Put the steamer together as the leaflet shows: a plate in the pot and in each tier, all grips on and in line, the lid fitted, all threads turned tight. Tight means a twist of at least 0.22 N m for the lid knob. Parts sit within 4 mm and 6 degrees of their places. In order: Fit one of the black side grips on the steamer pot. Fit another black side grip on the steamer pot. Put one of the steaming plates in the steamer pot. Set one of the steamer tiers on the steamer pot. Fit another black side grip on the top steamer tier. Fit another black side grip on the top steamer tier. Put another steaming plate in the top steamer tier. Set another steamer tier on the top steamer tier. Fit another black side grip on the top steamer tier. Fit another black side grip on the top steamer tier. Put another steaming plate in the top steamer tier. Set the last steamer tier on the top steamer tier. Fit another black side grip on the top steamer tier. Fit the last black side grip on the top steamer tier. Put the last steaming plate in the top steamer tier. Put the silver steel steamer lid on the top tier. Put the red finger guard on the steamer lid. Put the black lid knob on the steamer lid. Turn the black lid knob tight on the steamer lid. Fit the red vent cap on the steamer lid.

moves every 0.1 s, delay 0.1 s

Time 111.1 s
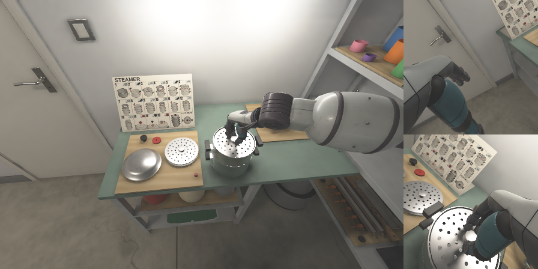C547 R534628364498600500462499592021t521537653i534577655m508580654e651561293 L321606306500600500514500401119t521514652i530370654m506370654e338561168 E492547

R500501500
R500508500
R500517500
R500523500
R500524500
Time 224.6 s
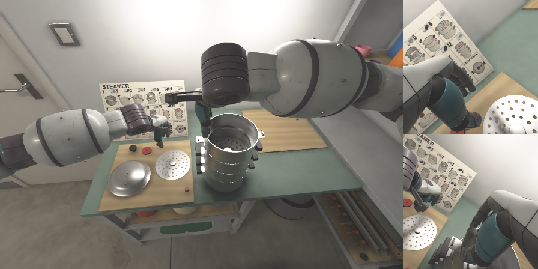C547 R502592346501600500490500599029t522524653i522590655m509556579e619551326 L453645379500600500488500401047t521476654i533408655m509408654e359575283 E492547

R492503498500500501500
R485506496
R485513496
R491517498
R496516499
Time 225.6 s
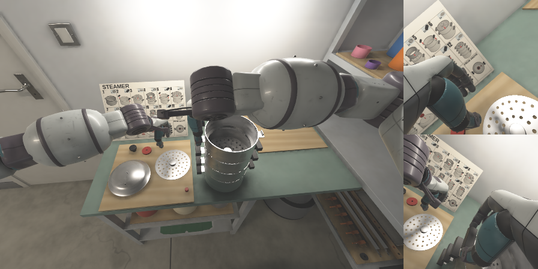C547 R496600345500600500490500599029t522524653i522590655m509556579e614558328 L453645379500600500488500401047t521476654i533408655m509408654e359575283 E492547

hold
hold
R500500500
hold
hold
R500500499
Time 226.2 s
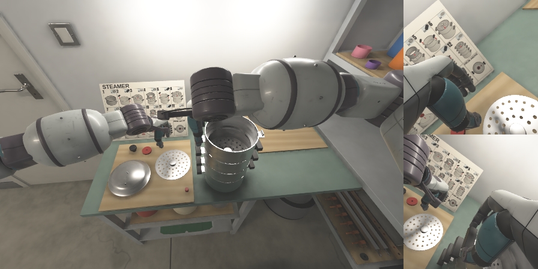C547 R497600345500600500490500599029t522524653i522590655m509556579e614556328 L453645379500600500488500401047t521476654i533408655m509408654e359575283 E492547

hold
hold
hold
R500502500
R500505500
R500507500
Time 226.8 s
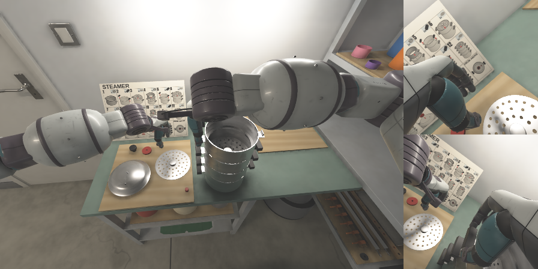C547 R497601345500600500490500599029t521524653i522590655m509556579e614557328 L453645379500600500488500401047t521476654i533408655m509408654e359575283 E492547

R500506500
R500505500
hold
hold
R500502500
R500501500t501518497i503482497
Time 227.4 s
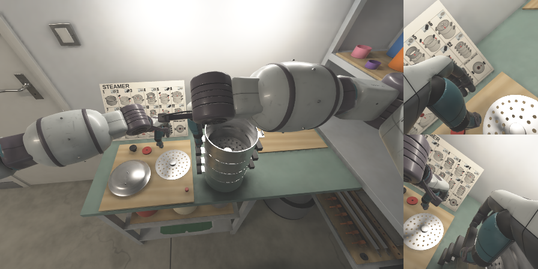C547 R496602345500600500490500599028t521524653i522590655m509556579e614558328 L453645379500600500488500401047t521476654i533408655m509408654e359575283 E492547

Rt500506499i501494499
Rt500499500i500501500
hold
Rt500499500
Ri499500500
Rt500497500i499502500
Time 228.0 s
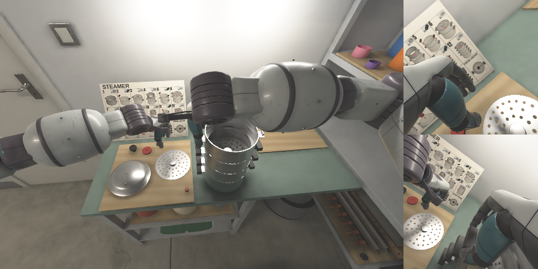C547 R496602345500600500490500599032t521522653i522593655m509556579e614558328 L453645379500600500488500401047t521476654i533408655m509408654e359575283 E492547

Rt500493500i500507500m500499504
Rt500493500i500508500m500498508
Rt500497500i500505500m500498509
Ri500501500m500500508
Rm500500506
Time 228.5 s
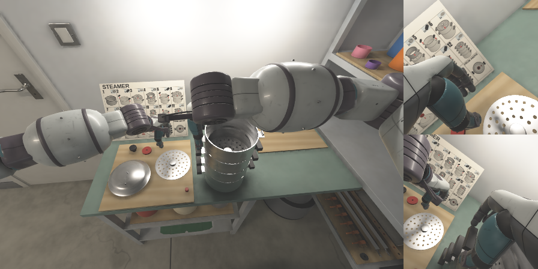C547 R496602345500600500490500599041t521516653i521600655m509554589e614558328 L453645379500600500488500401047t521476654i533408655m509408654e359575283 E492547

hold
Rm500500502
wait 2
R500486500
R500472500t500499500i500501500
R501457501e498475504
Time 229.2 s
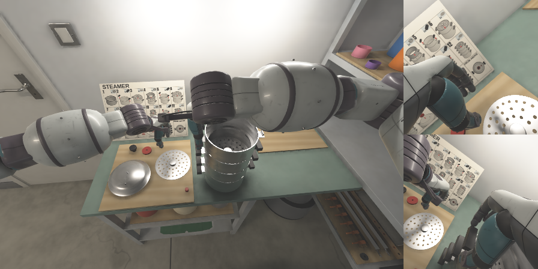C547 R496599345500600501490499599040t521516653i521600655m509554592e614555328 L453645379500600500488500401047t521476654i533408655m509408654e358575283 E492547

R502452501e498470504
R507448505500501499500e502468501
R516453510500502498500e508473496
R529470519500502498500e523484486
R540492526500502498500e535497478
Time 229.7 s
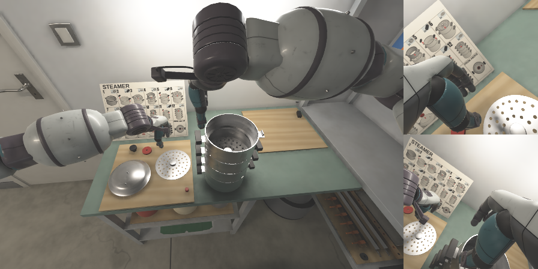C547 R503575349502600501492499600042t521515653i521601655m509554592e618542327 L453645379500600500488500401047t521476654i533408655m509408654e359575283 E492547

R546509531500503498500e539506473
R546517530e537509471
R544521529500502499500e535509470
R543523529500503498500e531509472
R543521529501503498500e528508473
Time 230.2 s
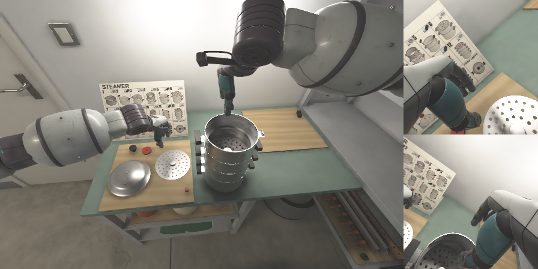C547 R524581362504600500495500600042t521515653i521601655m509554592e636546312 L453645379500600500488500401047t521476654i533408655m509408654e358574283 E492547

R543522529501503498500e525507474
R544523529e523507474
R544521529501503499500e521505475
R544523529500503499500e518506478
R543522529501503498500e515505481
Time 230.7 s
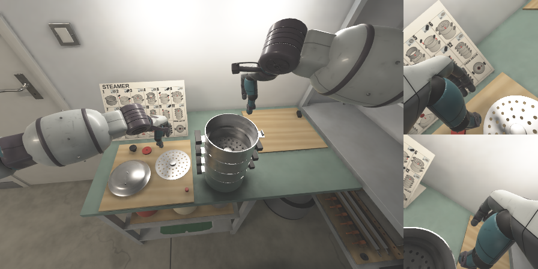C547 R546592377507600500500500600042t521515653i521601655m509554592e647549300 L453645379500600500488500401047t521476654i533408655m509408654e358575283 E492547

R543522529501502498500e512504483
R543522529501502498500e511504484
R543522529500503499500e510503486
R543523529500503499500
R543522529501503498500
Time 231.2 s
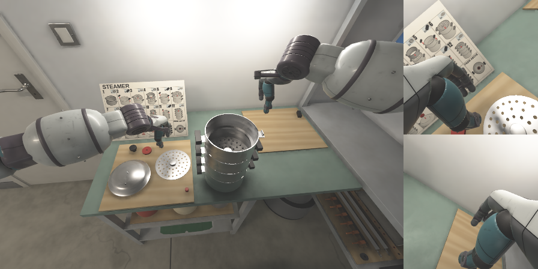C547 R569603392510599499505501600042t521515653i521601655m509554592e652551293 L453645379500600500488500401047t521476654i533408655m509408654e358575283 E492547

R543522529501502498500
R543522529501502498500
R543522529501503498500e501502498
R543522529501503498500
R543521529501503498500
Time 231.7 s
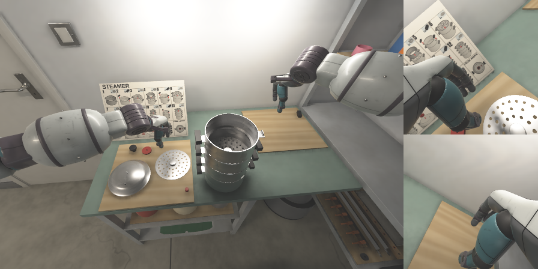C547 R594616408514599498510500600042t521515653i521601655m509554592e653553291 L453645379500600500488500401047t521476654i533408655m509408654e358575283 E492547

R543522529
R542522530501502498500
R542522530501503498500
R542522530501503498500e491505512
R543522529501503498500
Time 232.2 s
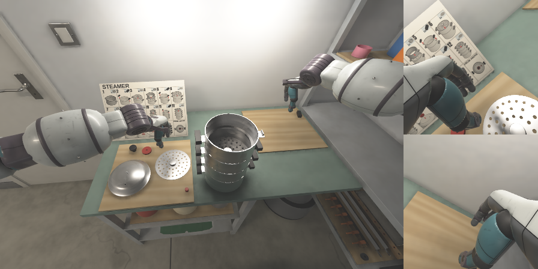C547 R614626421516599497514501599042t521515653i521601655m509554592e651557294 L453645379500600500488500401047t521476654i533408655m509408654e359575283 E492547

R542521530501502498500
R542523529501502498500
R542522530501502498500
R542522530501503498500e480509522
R542523530501503498500
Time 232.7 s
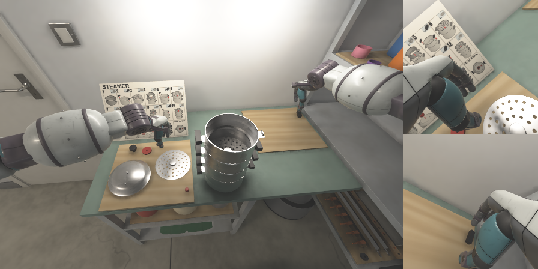C547 R637637436519598496518501598042t521515653i521601655m509554592e643561303 L453645379500600500488500401047t521476654i533408655m509408654e359575283 E492547

R540525529501503498500
R537527526501502498500
R526526520501502498500
R516522513501501498500
R506512507
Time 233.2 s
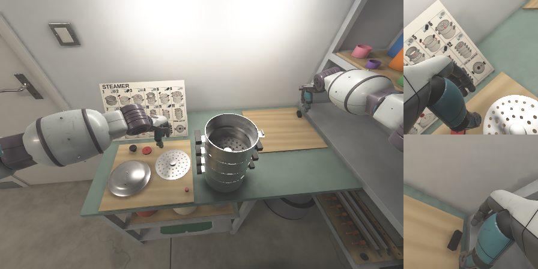C547 R656650448520598495522501598042t521515653i521601655m509554592e627569316 L453645379500600500488500401047t521476654i533408655m509408654e358575283 E492547

hold
hold
R499500500500500499500
R499501500
hold
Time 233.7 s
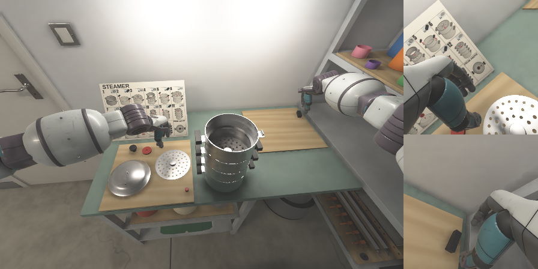C547 R657652449522597495522500598042t521515653i521601655m509554592e626570317 L453645379500600500488500401047t521476654i533408655m509408654e358575283 E492547

R498502500
R496509501
R493518501
R493523501
R496521500
